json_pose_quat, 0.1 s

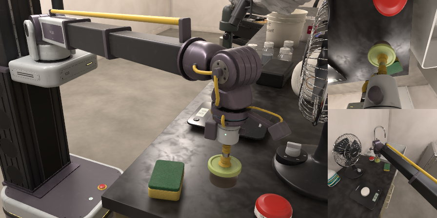R 948 -502 88, 0 0 -100, 0 -100 0, 0. Camera 1052 -1007 446, -38 82 -43, 91 42 1
{"arm": {"position": [0.948, -0.502, 0.088], "rotation": [0.000, 1.000, 0.000, 0.000], "gripper": 0.000}}

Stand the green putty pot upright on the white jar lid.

{"arm": {"position": [0.940, -0.458, 0.109]}}
